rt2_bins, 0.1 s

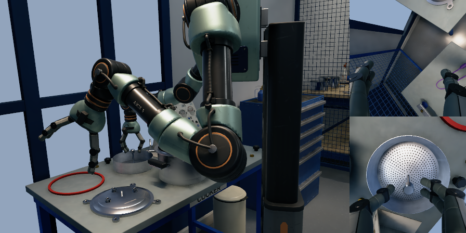R 550 -426 92, 0 0 -100, 100 -4 0, 50, tips 0 -34 146, 12 33 147, -12 33 147. L 434 284 320, 58 0 -81, -81 0 -58, 126, tips 0 75 145, 12 -74 147, -12 -74 147. Base. Camera -15 954 556, 24 -95 -20, -97 -23 -4

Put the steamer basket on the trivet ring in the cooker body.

0 128 128 128 128 128 128 175 128 128 128 128 128 128 128 128 128 128 128 128 128 128 128 0 128 128 128 128 128 128 128 128 128 128 128 128
